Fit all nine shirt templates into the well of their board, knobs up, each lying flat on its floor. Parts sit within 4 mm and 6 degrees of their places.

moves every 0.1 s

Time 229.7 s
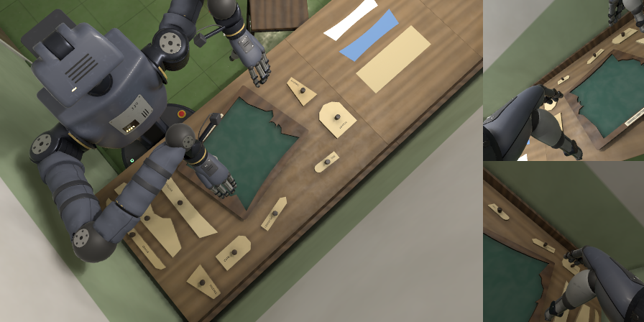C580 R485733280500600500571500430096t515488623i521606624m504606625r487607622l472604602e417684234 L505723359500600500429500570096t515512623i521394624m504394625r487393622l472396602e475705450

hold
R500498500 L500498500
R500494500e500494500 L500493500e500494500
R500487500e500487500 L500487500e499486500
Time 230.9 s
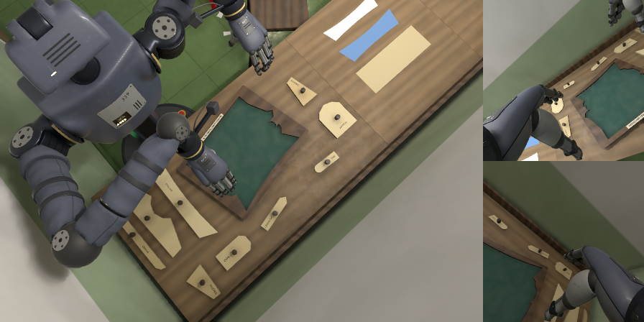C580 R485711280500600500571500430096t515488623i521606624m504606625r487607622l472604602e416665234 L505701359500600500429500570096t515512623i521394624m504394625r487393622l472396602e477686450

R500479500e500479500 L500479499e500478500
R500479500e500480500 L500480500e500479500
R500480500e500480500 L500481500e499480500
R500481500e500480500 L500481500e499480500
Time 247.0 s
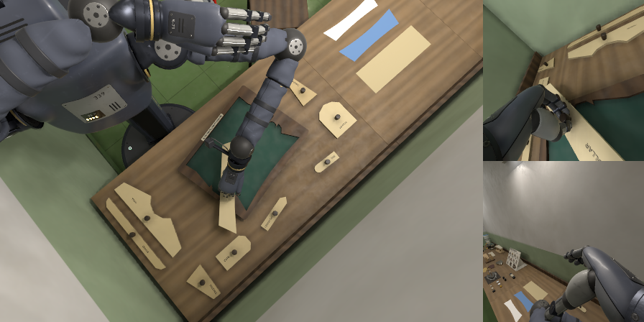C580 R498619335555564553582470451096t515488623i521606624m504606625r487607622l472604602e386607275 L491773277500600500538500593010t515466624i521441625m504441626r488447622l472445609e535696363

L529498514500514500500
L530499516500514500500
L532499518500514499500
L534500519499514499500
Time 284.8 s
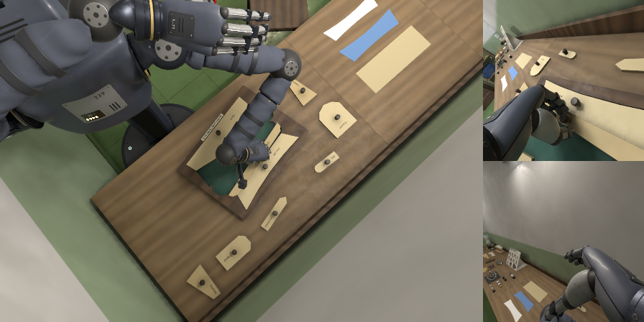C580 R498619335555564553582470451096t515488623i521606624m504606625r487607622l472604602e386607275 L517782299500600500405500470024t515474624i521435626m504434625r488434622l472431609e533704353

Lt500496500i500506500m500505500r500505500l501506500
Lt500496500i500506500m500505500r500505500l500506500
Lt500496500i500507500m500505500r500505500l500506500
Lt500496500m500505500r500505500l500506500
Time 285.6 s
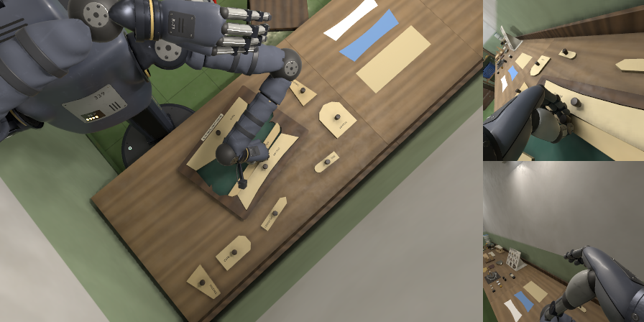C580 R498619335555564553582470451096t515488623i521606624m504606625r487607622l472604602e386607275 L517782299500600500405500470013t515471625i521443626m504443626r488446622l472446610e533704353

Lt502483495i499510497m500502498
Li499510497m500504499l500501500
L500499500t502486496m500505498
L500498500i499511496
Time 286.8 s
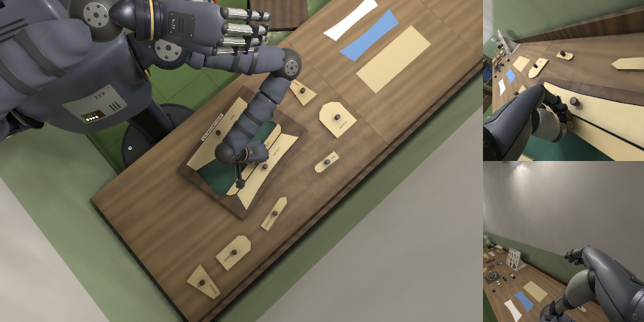C580 R498619335555564553582470451096t515488623i521606624m504606625r487607622l472604602e386607275 L516781299500600500403500474010t515468624i522444626m504442625r488450622l472448610e533704354

hold
Lt502482494
Li498513495
Lt503482494m501507497
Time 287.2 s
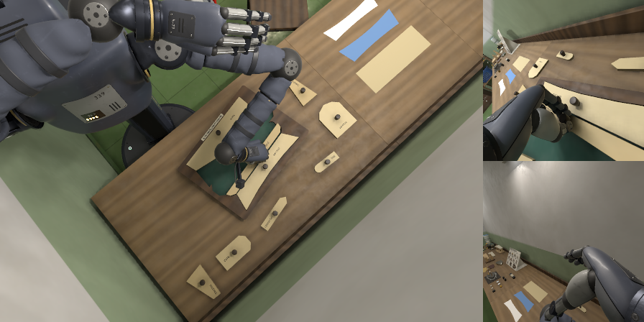C580 R498619335555564553582470451096t515488623i521606624m504606625r487607622l472604602e386607275 L516782299500600500403500474010t515468624i522444627m503442625r488450622l472448610e533704354

L500500500500500499500
hold
L501499499501500499500
hold
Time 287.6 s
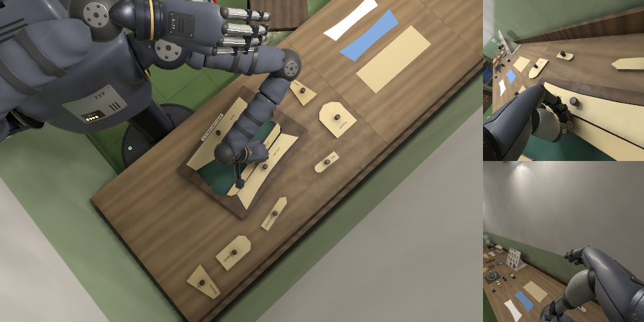C580 R498619335555564553582470451096t515488623i521606624m504606625r487607622l472604602e386607275 L516782299501600501403501475010t515468624i522444627m504442625r488450622l472448610e533704353

L500499499500500499500
L500500500
hold
hold
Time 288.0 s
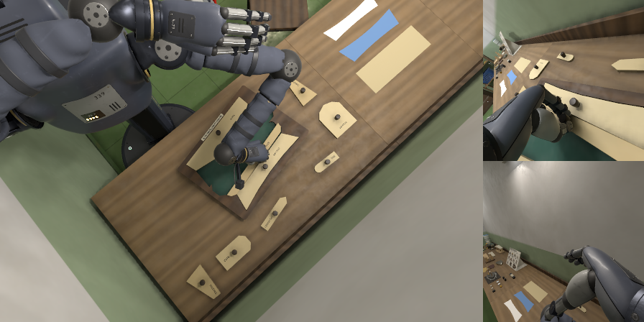C580 R498619335555564553582470451096t515488623i521606624m504606625r487607622l472604602e386607275 L517782298502600501403502475010t515468624i522444627m504442625r488450622l472448610e533705353

hold
L500499500500501500500
hold
L500499500500501500500
hold
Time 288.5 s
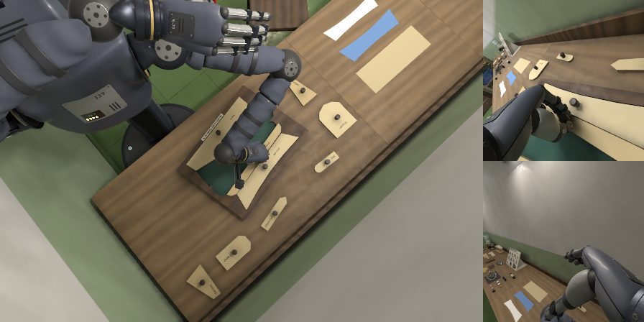C580 R498619335555564553582470451096t515488623i521606624m504606625r487607622l472604602e386607275 L517781298502600501403502476010t515468624i522444627m504442625r488450622l472448610e533704353

L500499501500501500500
hold
hold
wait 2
L499501500500500499500
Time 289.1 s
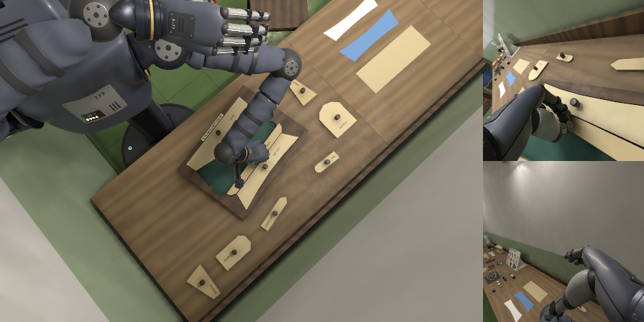C580 R498619335555564553582470451096t515488623i521606624m504606625r487607622l472604602e386607275 L517781299502600501403502477010t515468624i522444627m504442625r488450622l472448610e533704354

L499502499
L499503499
L500504500
L500505501
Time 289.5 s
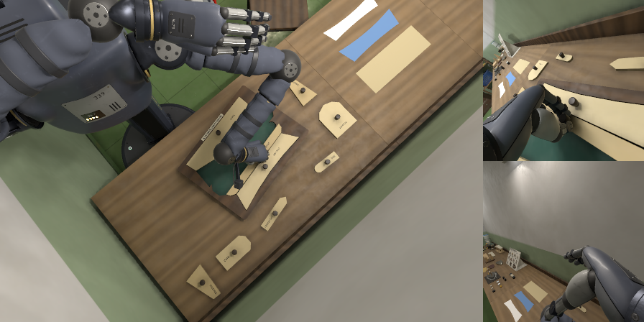C580 R498619335555564553582470451096t515488623i521606624m504606625r487607622l472604602e386607275 L517783298503600501403503477010t515468624i522444627m504442625r488450622l472448610e532705353

L500505500
L500504500
L499502500
hold
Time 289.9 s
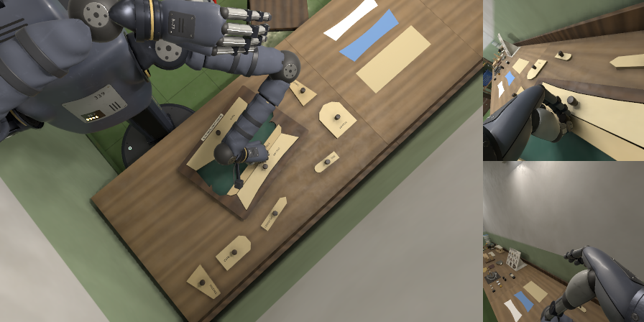C580 R498619335555564553582470451096t515488623i521606624m504606625r487607622l472604602e386607275 L517784299503600501403503477010t515468624i522444627m504442625r488450622l472448610e532706353

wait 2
L500500500t502491498i499507498m500504499
Lt499500500i500500501m500501500
Lt500502500i500499500m500498500r500498500l500498500
Lt500502500i500497500m500497500r500497500l500497500
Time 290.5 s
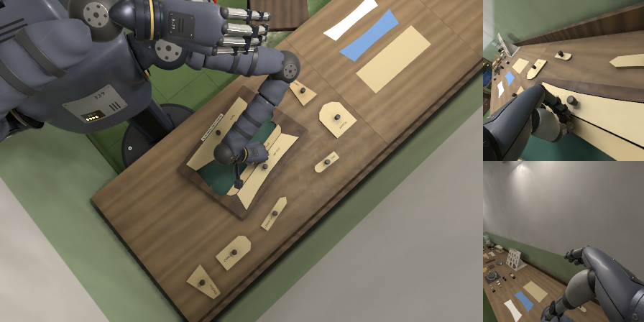C580 R498619335555564553582470451096t515488623i521606624m504606625r487607622l472604602e386607275 L517784299503600501403503477013t515470625i522443627m504441626r488449622l472447610e532706353

Lt500503499i500493500m500496499r500495500l500495500
Lt500507500i500488499m500492500r500493499l500492500
Lt500509500i500487499m500491500r500482500l500484500
Lt500505500i500492498r500485500
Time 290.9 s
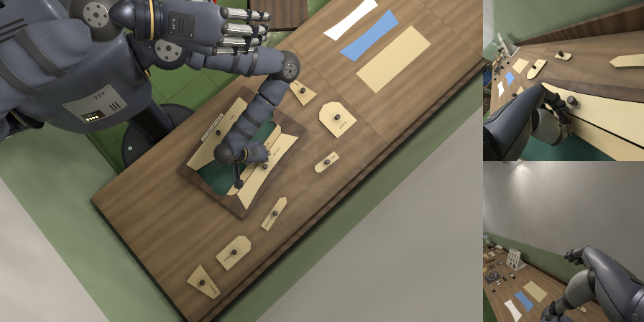C580 R498619335555564553582470451096t515488623i521606624m504606625r487607622l472604602e386607275 L517784299503600501403503477028t515476624i522433626m504433625r488440621l472438610e532706353

Lt500501500l500490500
Lr500496500l500495499
hold
hold
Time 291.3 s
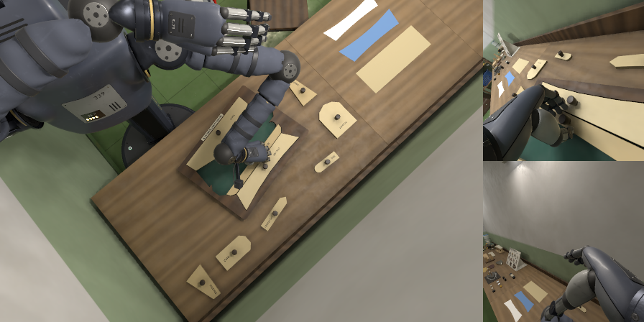C580 R498619335555564553582470451096t515488623i521606624m504606625r487607622l472604602e386607275 L517784299503600501403503477033t515477624i522429625m504430626r488429621l472427609e532706353

hold
L500495500
L500489500
L500478500
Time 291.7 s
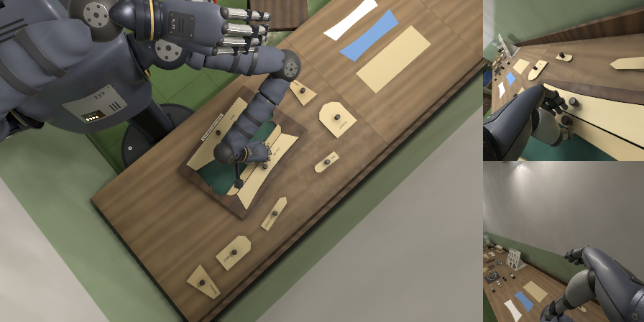C580 R498619335555564553582470451096t515488623i521606624m504606625r487607622l472604602e386607275 L517781299502600501403503477032t515477624i522429625m504430626r488429621l472427609e532705353

L500471500500502500500e505486503
L498477496500508500500
L496487492500514500500
L494493486500517501500
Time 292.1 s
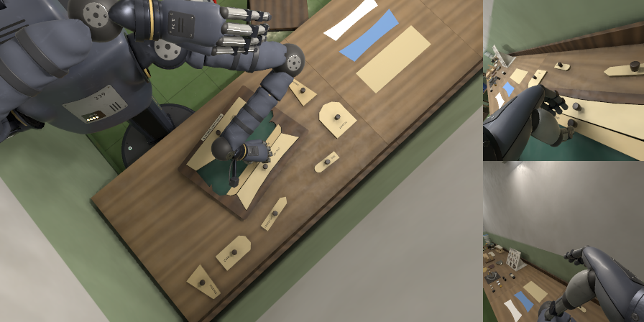C580 R498619335555564553582470451096t515488623i521606624m504606625r487607622l472604602e386608275 L515773296502600500400502491032t515477624i522429625m504430626r488429621l472427609e534700355

L492495480501517501500m500499500
L489496473500517500500
L486496468500518500500
L484496465500518501500
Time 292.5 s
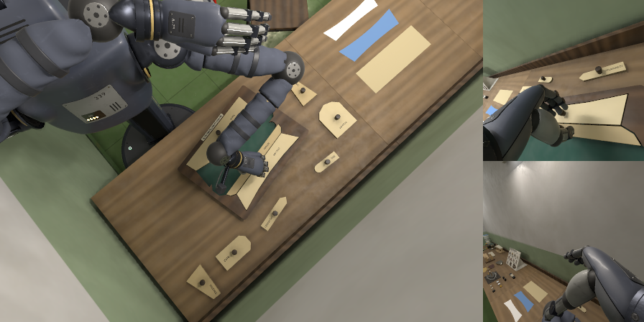C580 R498619335555564553582470451096t515488623i521606624m504606625r487607622l472604602e386608275 L510771284502600501401502517033t515477624i522429625m504429626r488429621l472427609e534701350

L483496462500517501500t500501500r500499500l501499500e497502474
L483498460500517501500
L482499459500518501500i499499501
L482499458499518501500
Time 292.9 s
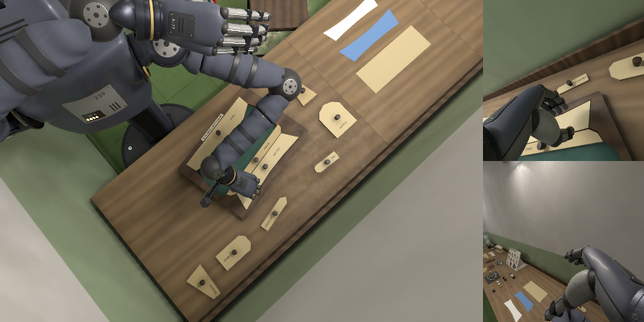C580 R498619335555564553582470451096t515488623i521606624m504606625r487607622l472604602e386608275 L503770267500600501409500542034t515478624i521428625m504429626r488428622l473426609e532703338

L482498458499517500500
L481499459499517500500e492499472
L481499460500517501500m500499500r500499500
L482499459500516500500
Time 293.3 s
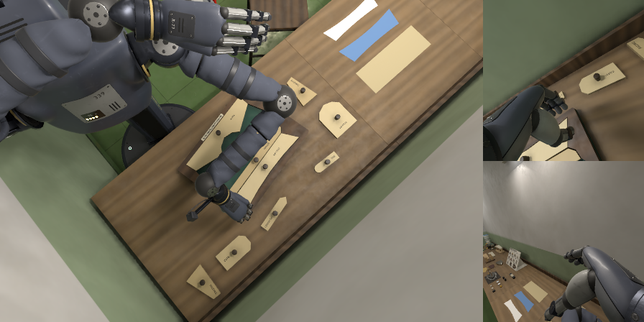C580 R498619335555564553582470451096t515488623i521606624m504606625r487607622l472604602e386607275 L495770249500600501423499564034t515478624i521428626m504428626r488428622l473426609e528703326

L482499457499515500500
L481500457499514500500
L481501458499513500500t500501500l500499500e485499471
L480501458499512500500
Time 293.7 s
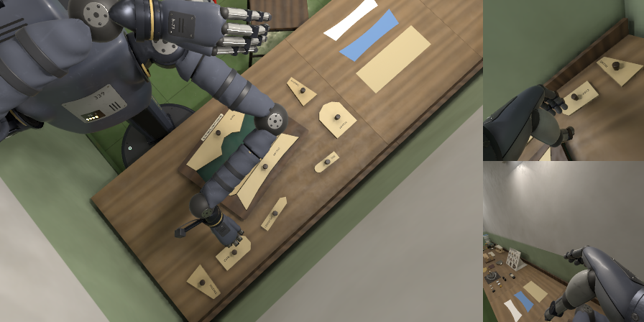C580 R498619335555564553582470451096t515488623i521606624m504606625r487607622l472604602e386607275 L486770231500600500438500578035t515478624i521428626m504428626r488427622l473425609e522704313

L480501458500512500500
L480500458500512500500
L480500458499512501500i500499500m500499500
L480501458499513501500e477498473
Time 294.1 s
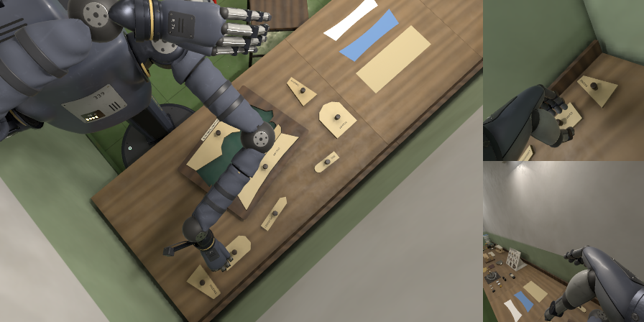C580 R498619335555564553582470451096t515488623i521606624m504606625r487607622l472604602e386607275 L477771213499600501453499588036t515479624i521428626m504427626r488427622l473425609e513704301

L480502457499513500500
L481503457499514500500
L481505460500516500500t500501500r500499500l500499500
L485505467500517500500
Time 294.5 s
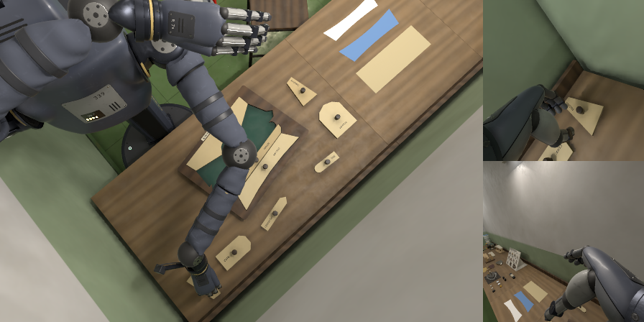C580 R498619335555564553582470451096t515488623i521606624m504606625r487607622l472604602e386607275 L469772195500600501474499597037t515479624i521427626m504427626r488427622l473425609e500703290

L489507475499516500500
L495517486499512500500
L498528495499508500500
L500528499
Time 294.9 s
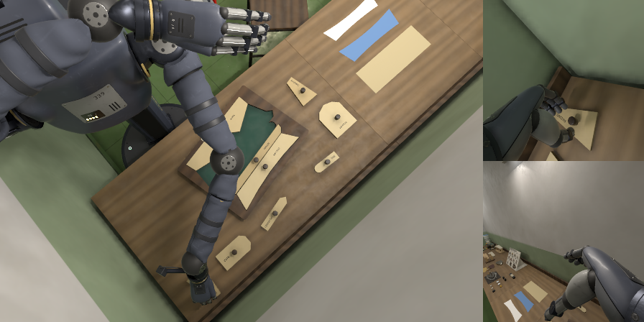C580 R498619335555564553582470451096t515488623i521606624m504606625r487607622l472604602e386607275 L467780190500600501490499600037t514479624i521427626m504427626r488426622l473424609e492707286

L499521500e492508499
L500515500
L500511500
L501507500
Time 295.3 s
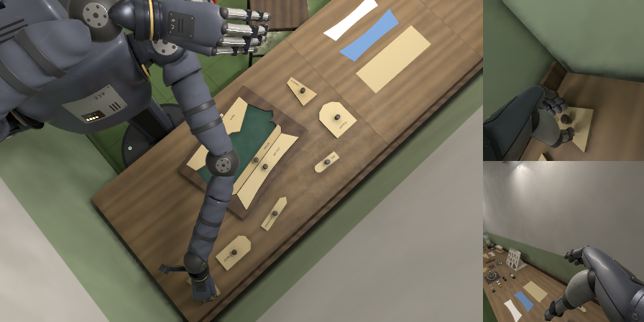C580 R498619335555564553582470451096t515488623i521606624m504606625r487607622l472604602e386608275 L467786189500600500490500600037t514479624i521427626m504427626r488426622l473424609e489710285

L501504501
hold
L500500500
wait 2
Lt501496500i500506499m500505499r500504500l500505500
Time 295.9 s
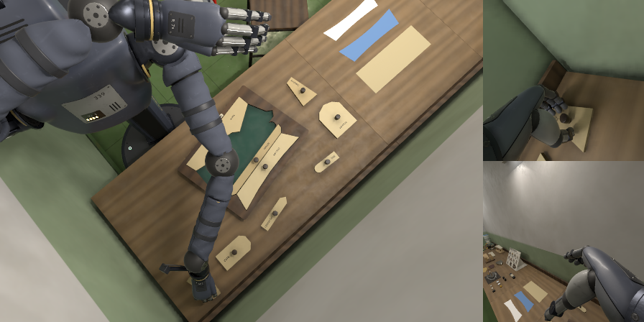C580 R498619335555564553582470451096t515488623i521606624m504606625r487607622l472604602e386608275 L467787189500600500490500600037t514479624i521427626m504427626r488426622l473424609e488710285

Lt501495500i500507499m500506499r500505500l500506500
Lr500505500
Lt500496500i500504500m500504500r500505500l500505500
Lt500496500i500504500m500504500r500505500l500505500
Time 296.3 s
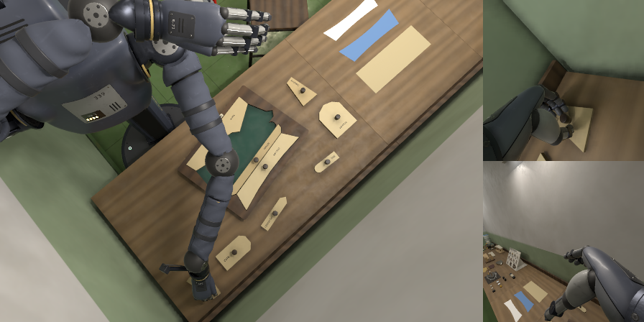C580 R498619335555564553582470451096t515488623i521606624m504606625r487607622l472604602e386608275 L467787189500600500490500600025t515474624i521435625m504434625r488433622l473431609e488710285

Lt500496500m500504500r500505500
Lt500496500i500504500m500504500r500505500l500504500
Lt500496500i500504500m500504500r500505500l500504500
Lt500496500i500504500m500504500r500505500l500504500
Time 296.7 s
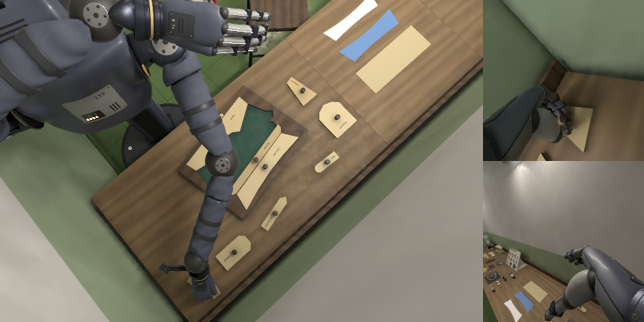C580 R498619335555564553582470451096t515488623i521606624m504606625r487607622l472604602e386608275 L467787189500600500490500600015t515469624i521439625m504439625r488439622l473437609e488710285

Lt500496500i500504500m500504500r500505500l500504500
Lt499500500i501500500m500504500r500505500l500504500
Lt500499500i500501500m501500500r500504500l500505500
Lt500492498i500504499m501501500
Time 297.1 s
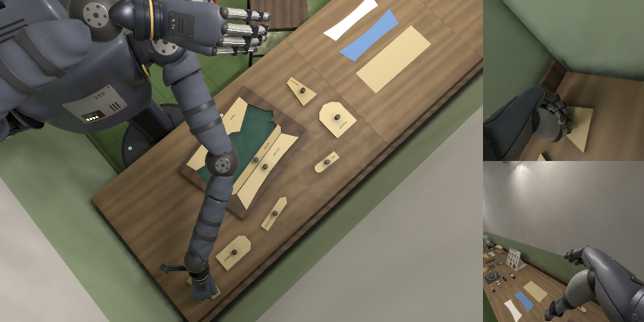C580 R498619335555564553582470451096t515488623i521606624m504606625r487607622l472604602e386608275 L467787189500600500490500600014t515469625i521440626m504441625r488445622l472442609e488710285

Lt501485496i499507498m500502499
Lt501487496i500506498
L500499500t501487496i500507498m500504498
L500490500
L500479500500501500500i499508497
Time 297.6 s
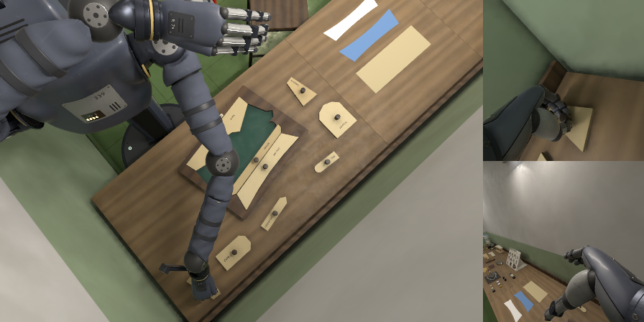C580 R498619335555564553582470451096t515488623i521606624m504606625r487607622l472604602e386608275 L467786189500600500490500599011t515466624i522440626m504440625r488445622l472443609e489710285

L501472502500504500500t501488496
L501472507500507500500
L506478519500511501500t501486496i499509497m500505498
L510487532500514501500e539489524
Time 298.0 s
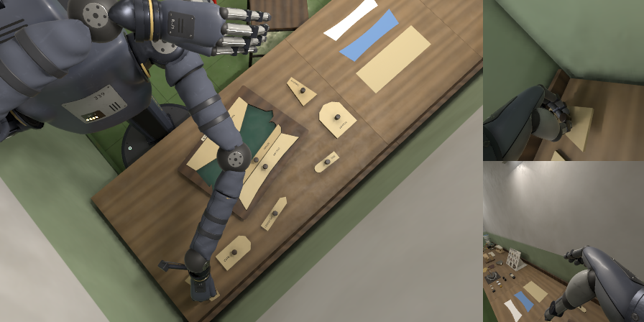C580 R498619335555564553582470451096t515488623i521606624m504606625r487607622l472604602e386608275 L468775193500600500500500600011t515466624i521440625m504440625r488445622l472443609e499705289

L513493541500513500500t502484494i499510496
L513496545501511500500i500511496m501506497
L512498546501510501500
L511499545501510501500
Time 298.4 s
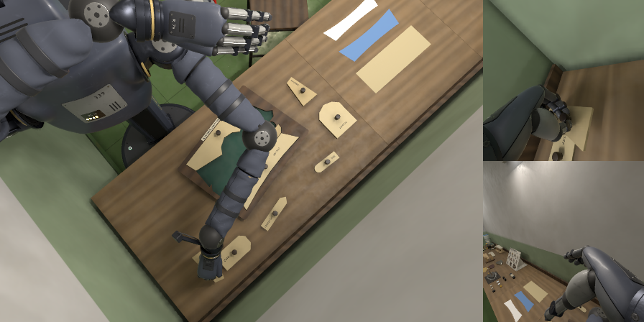C580 R498619335555564553582470451096t515488623i521606624m504606625r487607622l472604602e386607275 L474772211500600499517500599010t516465624i522440625m504440625r488445622l472443609e515702303

L511499544501509500500
L512499544501509500500e525490534
L513500544500508501500
L514500545500508501500
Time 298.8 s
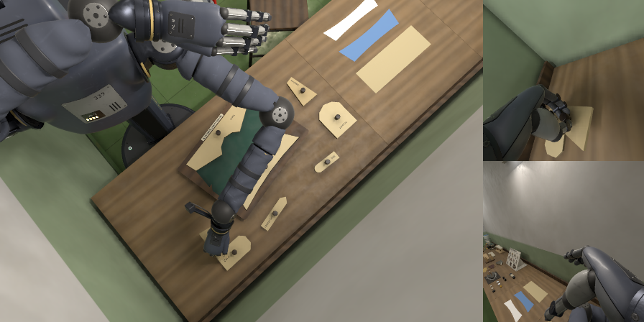C580 R498619335555564553582470451096t515488623i521606624m504606625r487607622l472604602e386608275 L479772230500600499530501595010t516465624i522440625m504440625r488445622l472443609e526698318

L514500545501508500500
L514499544501508500500
L513499544501509500500
L513499544501509500500
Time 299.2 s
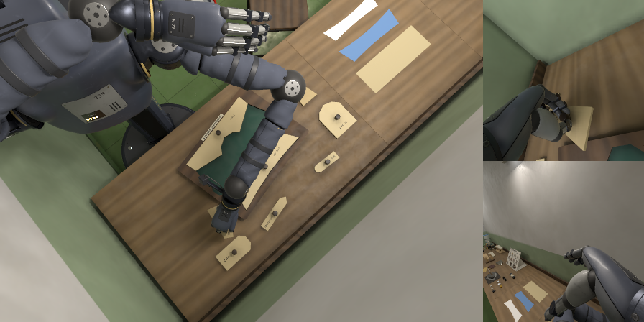C580 R498619335555564553582470451096t515488623i521606624m504606625r487607622l472604602e386608275 L485771249500600500541500591010t516465624i522440625m504440625r488445622l472443609e533694335

L512499544500509500500e509485538
L511499544500509501500
L511500544501509501500
L512500544501510500500t501486495
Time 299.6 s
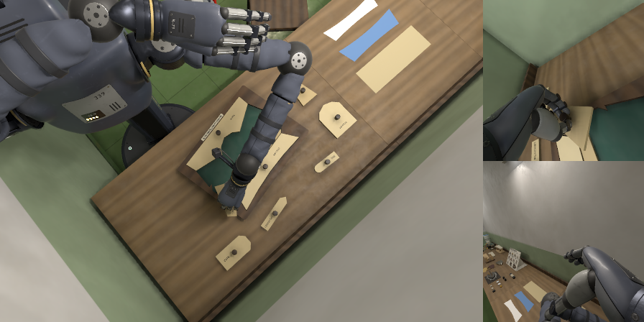C580 R498619335555564553582470451096t515488623i521606624m504606625r487607622l472604602e386608275 L491771268500600500553500585010t516465624i522440625m504440625r488445622l472443609e537689352

L513499543500510500500
L513499543500509500500
L513500543501508500500
L512499543501509500500
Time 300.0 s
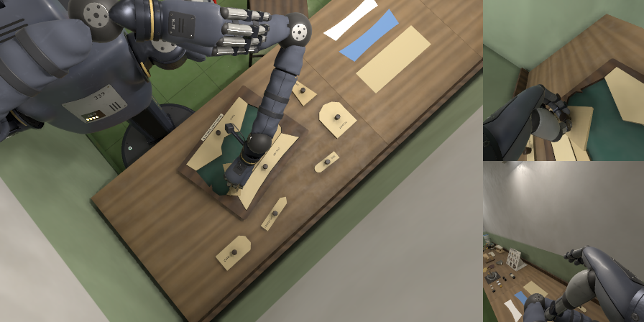C580 R498619335555564553582470451096t515488623i521606624m504606625r487607622l472604602e386608275 L496771287500600500564500577010t516465624i522441625m504440625r488445622l472443609e535684369

L512499544501509500500
L512500544500508500500
L512501544500508500500
L512501545501509500500
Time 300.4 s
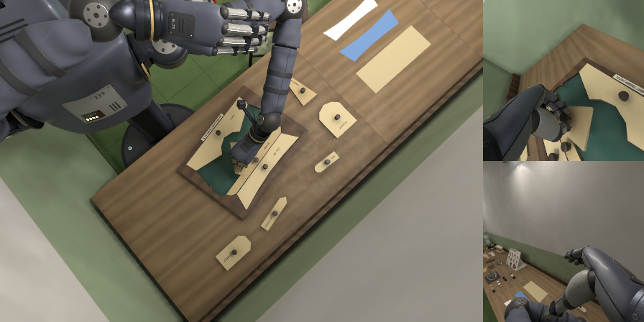C580 R498619335555564553582470451096t515488623i521606624m504606625r487607622l472604602e386608275 L502771305500600499573500569010t516465624i522441625m504440625r488445622l472443609e531679385

L512502545501509500500
L512503544500509500500
L512503543500509500500
L512502543500510500500e485493523
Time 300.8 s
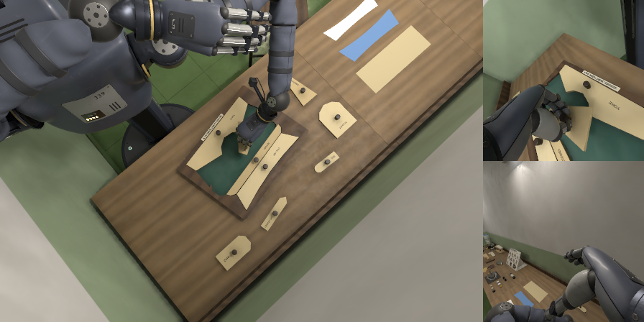C580 R498619335555564553582470451096t515488623i521606624m504606625r487607622l472604602e386608275 L507772325500600500581500558010t516465624i522441625m504440625r488445622l472443609e525674397

L512502542501512500500
L511503539501514500500
L508509529501514500500
L505515516500511500500t501486496m500507497
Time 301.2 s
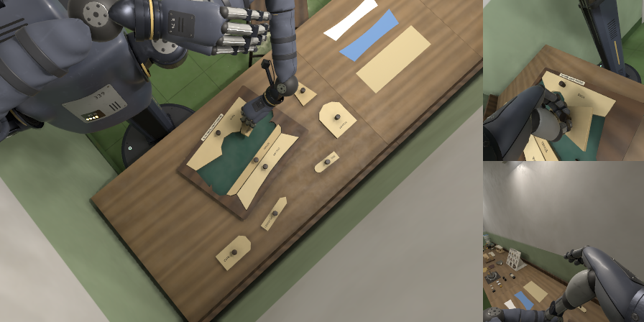C580 R498619335555564553582470451096t515488623i521606624m504606625r487607622l472604602e386608275 L512774341500600500591500542010t516465624i522441625m504440625r488445622l472443609e521672403

L502519506500506500500
L501519501
L500512500501501499500
hold
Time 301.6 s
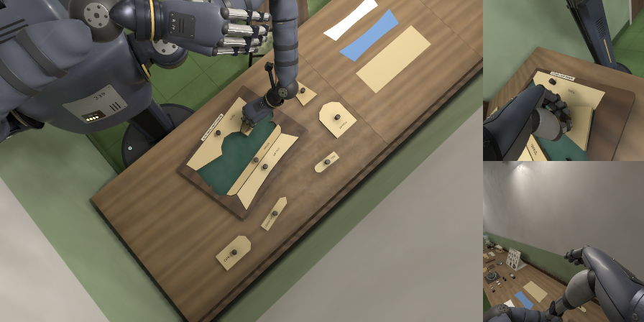C580 R499619335555564553582470451096t515488623i521606624m504606625r487607622l472604602e386608275 L513781342500600500593500537009t516465624i522441625m503440625r488445622l472443609e524674398

hold
hold
L501500499499502501500
L501500498498504502500
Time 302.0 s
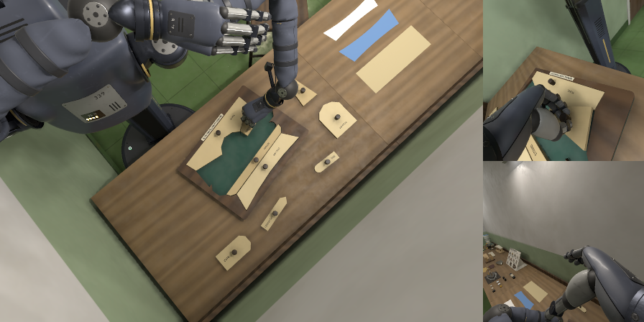C580 R498619335555564553582470451096t515488623i521606624m504606625r487607622l472604602e386608275 L512781342500600500594500535009t516465624i522441625m503440625r488445622l472443609e524675398

L501501498499503502500
L500501500
L499502501
L499504501
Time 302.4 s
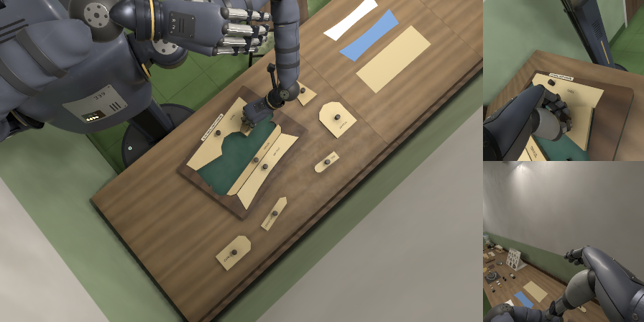C580 R498619335555564553582470451096t515488623i521606624m504606625r487607622l472604602e386608275 L513781342498600499594502533009t516465624i522441625m503440625r488445622l472443609e525675397

L499505500
L499504500
L500503500
L500503501
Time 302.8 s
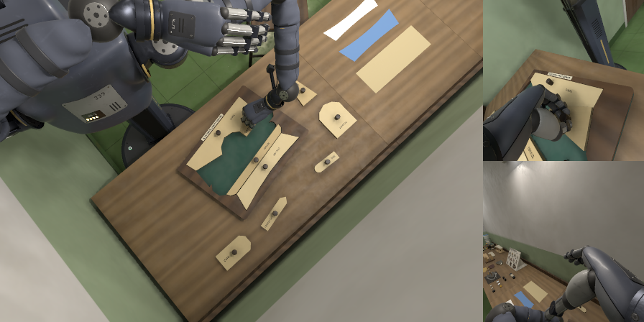C580 R498619335555564553582470451096t515488623i521606624m504606625r487607622l472604602e386608275 L512783342498600499594502533009t516465624i522441625m503440625r488445622l472443609e526676396

Lt500486495m501507496
hold
hold
L501500500
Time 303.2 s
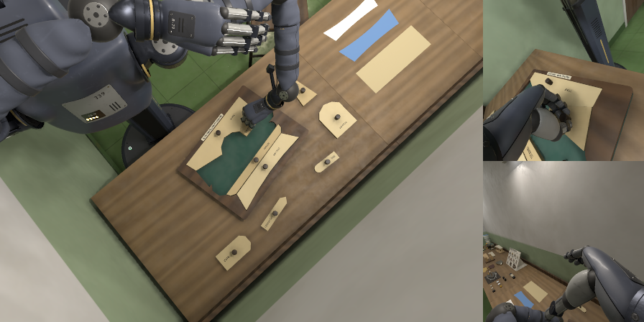C580 R498619335555564553582470451096t515488623i521606624m504606625r487607622l472604602e386608275 L512784342498600499594502533009t516466624i522442625m503441624r488445622l472443609e526676396

L501500501
hold
hold
hold
Lt500493498i499505499m501504499
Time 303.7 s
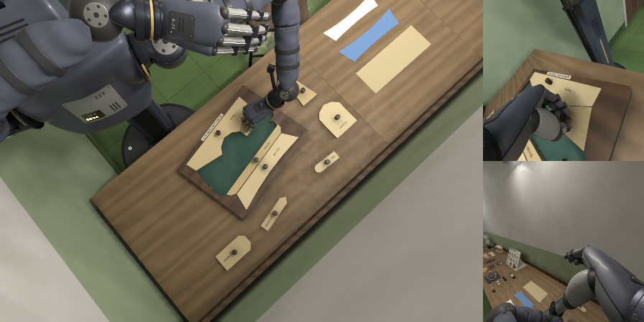C580 R498619335555564553582470451096t515488623i521606624m504606625r487607622l472604602e386608275 L513784343498600499594502533009t516466624i522442625m503441624r488445622l472443609e526676396

Lt501500500i500500501m500501500
Lt500501500i500498500m500498500r500498500l500498500
Lt500502500i500497500m500497500r500497500l500497500
Lt500503499i500496499m500496499r500495500l500495500
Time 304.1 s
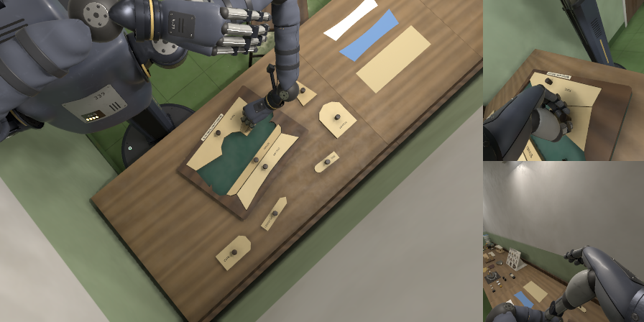C580 R498619335555564553582470451096t515488623i521606624m504606625r487607622l472604602e386608275 L513784343498600499594502533014t516468624i522439625m503438625r488444622l472442609e526676396

Lt500508500i500492500m500492500r500488500l500491500
Lt500508500i500492500r500490500l501490500
Li499494500r500490500l500490500
Lt499503500i499497500l500493500
